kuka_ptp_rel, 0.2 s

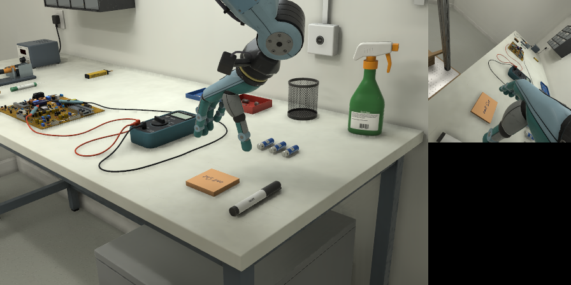R joints 30 39 0 100 -145 -67 37, 697 -230 108, 0 2 -100, -3 100 2, 96, tips 15 -9 124, 21 104 125, 4 103 125, -13 104 121, -27 97 106. Torso joints 655. Camera 84 -804 433, 67 65 -37, 69 -73 -3

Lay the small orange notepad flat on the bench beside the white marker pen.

PTP_REL {A1 0.88, A2 -0.50, A3 -0.94, A4 -2.48, A5 -0.87, A6 -3.32, A7 0.37}
SET_little({little_x -0.9, little_y 3.7, little_z -1.5})
